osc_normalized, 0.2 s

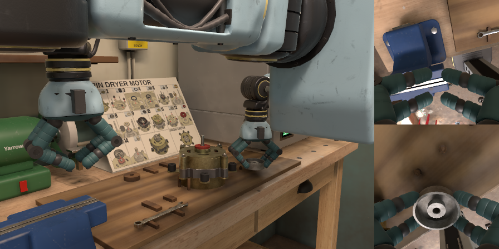R 334 -213 33, 0 0 -100, -65 -76 0, 39, tips 19 -27 113, 19 28 114, -19 27 113, -19 -28 114. L 304 338 163, 0 0 -100, -25 -97 0, 10, tips 19 13 109, 19 -13 109, -19 -13 109, -19 13 109. Base. Camera -135 573 318, 67 -72 -18, -74 -68 0

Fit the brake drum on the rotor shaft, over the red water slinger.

[0.066, 0.135, 0.205, 0.000, 0.000, 0.000, 0.57, 0.000, 0.000, 0.000, 0.000, 0.000, 0.000, 0.000, 0.000, 0.000, 0.000, 0.000, 0.000, 0.000, 0.000, 0.000, 0.000, 0.000, 0.000, 0.83, 0.000, 0.000, 0.000, 0.000, 0.000, 0.000, 0.000, 0.000, 0.000, 0.000, 0.000, 0.000, 0.000, 0.000, 0.000]
